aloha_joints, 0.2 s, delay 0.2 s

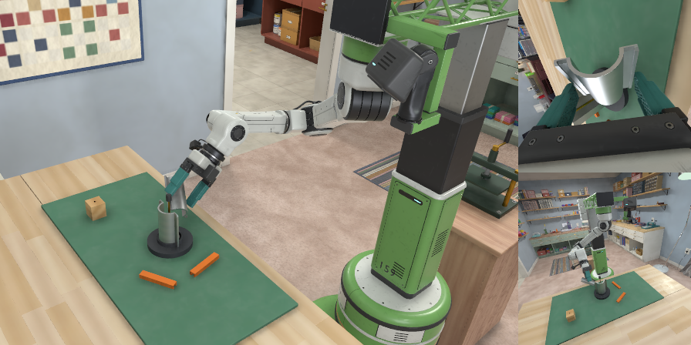R joints 125 57 -96 120 -116 56 78, 668 -280 90, 71 0 -70, -70 -7 -71, 83. Torso joints 504. Base. Camera 1248 676 840, -57 -64 -51, -77 63 7
[2.188, 0.990, -1.683, 2.089, -2.026, 0.974, 1.354, 0.88, 0.504, 0.000, 0.000, 0.000]

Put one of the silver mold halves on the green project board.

[2.109, 0.890, -1.543, 1.974, -2.031, 1.132, 1.852, 0.68, 0.504, 0.000, 0.000, 0.000]
